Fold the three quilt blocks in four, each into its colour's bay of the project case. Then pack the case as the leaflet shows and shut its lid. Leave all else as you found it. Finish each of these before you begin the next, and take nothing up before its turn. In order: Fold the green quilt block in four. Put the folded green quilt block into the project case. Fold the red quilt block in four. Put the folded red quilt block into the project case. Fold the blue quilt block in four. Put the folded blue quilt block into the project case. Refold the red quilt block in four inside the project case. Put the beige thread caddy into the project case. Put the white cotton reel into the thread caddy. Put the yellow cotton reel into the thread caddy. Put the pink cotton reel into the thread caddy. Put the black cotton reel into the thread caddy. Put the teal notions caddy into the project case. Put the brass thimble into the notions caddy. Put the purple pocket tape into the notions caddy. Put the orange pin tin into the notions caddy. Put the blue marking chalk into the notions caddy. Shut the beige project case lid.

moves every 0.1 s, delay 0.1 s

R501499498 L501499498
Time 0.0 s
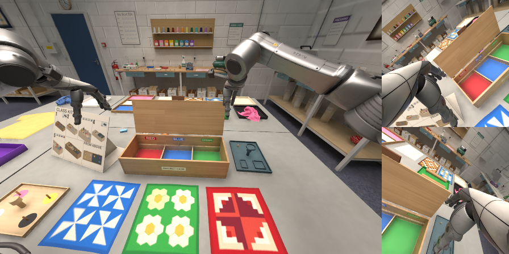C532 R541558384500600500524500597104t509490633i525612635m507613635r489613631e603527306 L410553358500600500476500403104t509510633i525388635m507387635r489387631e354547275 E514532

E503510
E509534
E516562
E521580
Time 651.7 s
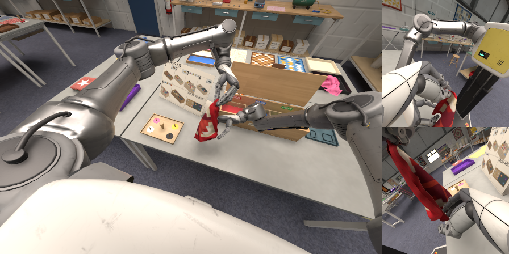C554 R533639338448542426422510561027t515529634i524572636m506572636r489573631e609561301 L528589345453564440421500561000t518454635i524443636m507448636r489449631e455553356 E520554

Ri500494500m500494500 Lt503477490
Rt501504500i500494500m500494500r500496500 Lt503477490
Rt501504500i500494500m500494500r500496500 Lt503477490
Ri500494500m500494500r500496500 Lt503477490
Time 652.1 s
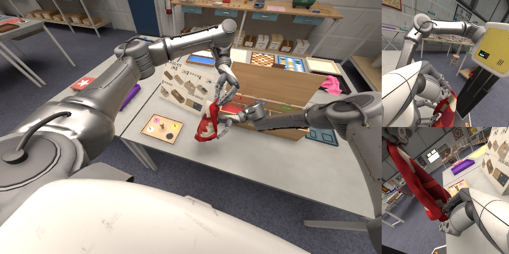C554 R533639338448542426422510561015t516534634i524565636m506565636r489568631e609561301 L528589345453564440421500561000t518454635i524443636m507448636r489449631e455553356 E520554

Rt501503500i500494499m500494499r500496500 Lt503477490
Rt501504500i500494499m500494499r500496500 Lt503477490
Ri500495500m500495500r500496500 Lt503477490
Rt501504500i500496500m500496500r500496500 Lt503477490
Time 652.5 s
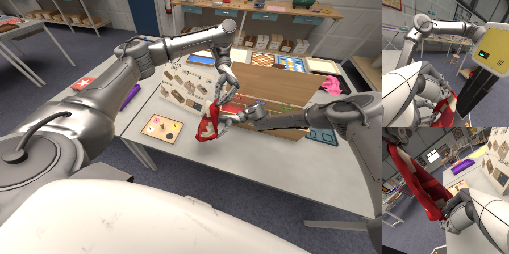C554 R533639338448542426422510561003t517539634i525558635m506558635r489563631e609561301 L528589345453564440421500561000t518454635i524443636m507448636r489449631e455553356 E520554

Rt501504500i500497500r500496500 Lt503477490
Ri500496499m500496500r500495500 Lt503477490
Rt501504500i500495499m500496500r500495500 Lt503477490
Rt501505500r500495500 Lt503477490
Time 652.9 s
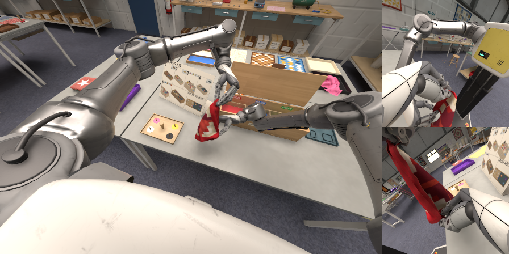C554 R533639338448542426422510561000t517541635i525555636m506553635r489557631e609561301 L528589345453564440421500561000t518454635i524443636m507448636r489449631e455553356 E520554

Rt501506500r500495500 Lt503477490
Rt501504499i499498499 Lt503477490
Rt502512496i498492497m500496498 Lt503477490
Rt502521492i496488495m500494497 Lt503477490
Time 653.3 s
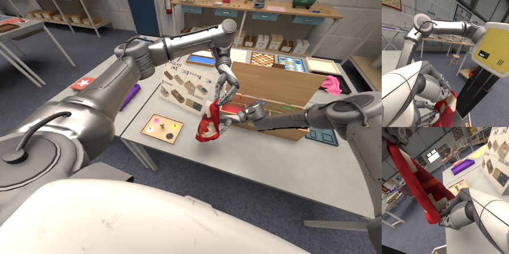C554 R533639338448542426422510561000t517541636i526554636m506552636r489552631e609561301 L528589345453564440421500561000t518454635i524443636m507448636r489449631e455553356 E520554

Rt503528489i496486494m499493496 Lt503477490
Rt503527489 Lt503477490
Rt503527489 Lt503477490
Rt503526489i494489495 Lt503477490
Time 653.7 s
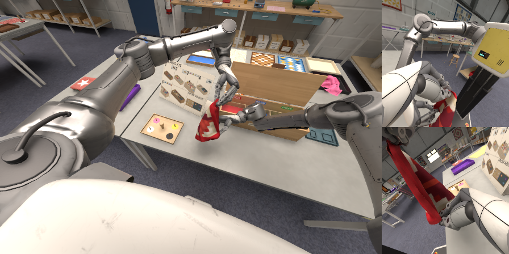C554 R533639338448542426422510561000t517544635i528551634m506550635r489552631e609561301 L528589345453564440421500561000t518454635i524443636m507448636r489449631e455553356 E520554

Rt503525489 Lt503477490
Rt503525489 Lt503477490
Rt503525490 Lt503477490
Rt503524490i495487494 Lt503477490
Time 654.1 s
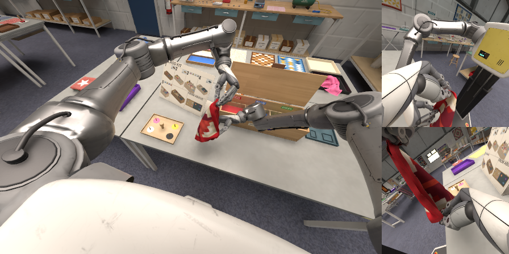C554 R533639338448542426422510561000t518545634i526553635m505551635r489552631e609561301 L528589345453564440421500561000t518454635i524443636m507448636r489449631e455553356 E520554

Rt503523490 Lt503477490
Rt503523490 Lt503477490
Rt503523490i496484493 Lt503477490
Rt503523490 Lt503477490
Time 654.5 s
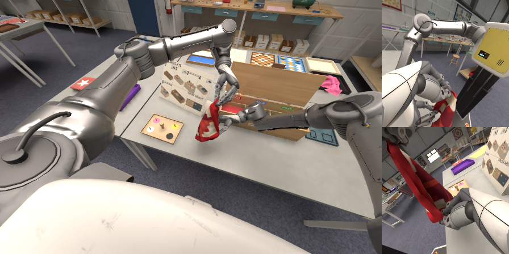C554 R533639338448542426422510561000t518546634i525555636m505551635r489552631e609561301 L528589345453564440421500561000t518454635i524443636m507448636r489449631e455553356 E520554

Rt503523490 Lt503477490
Rt503523490 Lt503477490
Rt503523490 Lt503477490
Rt503523490 Lt503477490
Rt503523490 Lt503477490
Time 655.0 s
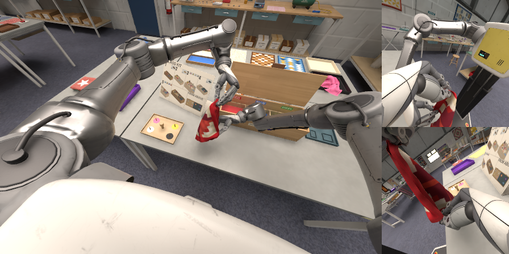C554 R533639338448542426422510561000t518546634i524555636m505551635r489552631e609561301 L528589345453564440421500561000t518454635i524443636m507448636r489449631e455553356 E520554

Rt503523490 Lt503477490
Rt503523490 Lt503477490
Rt503523490 Lt503477490
Rt503523490 Lt503477490
Rt503523490 Lt503477490
Rt503523490 Lt503477490
Rt503523490 Lt503477490
Rt503523490 Lt503477490e505496500
Rt503523490 Lt503477490e507487501
Rt503523490 Lt503477490e506483501
R501497501501499499500t503523490 L500498497503500498500t503477490
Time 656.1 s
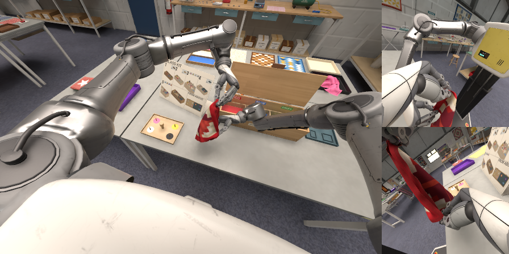C554 R533639338448542426422510561000t518546634i524555636m505551635r489552631e609561301 L528589345453564440421500561000t518454635i524443636m507448636r489449631e455550356 E520554

R504494505503499499500t503523490 L500497495507499496500t503477490
R505491509504498498500t503523490 L500497492510498494500t503477490
R506490511505497497500t503523490 L500498490513497492500t503477490
R507490511506497497500t503523490 L500498490514497490500t503477490
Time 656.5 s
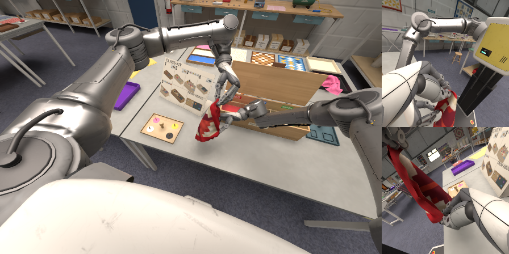C554 R535636340450545426421510560000t518546634i524555636m505551635r489552631e609558302 L529587344457571445420498560000t518454635i524443636m507448636r489449631e451544357 E520554

R507490512506497498500t502523490 L500499490514497490500t503477490e478489499
R507490511505497498500t502523490e495500501 L501500489514497490500t503477490
R507491511506497497500t502523490e497503501 L501501489514497490500t503477490
R508492510506497497500t502523490 L501502489514497491500t503477490
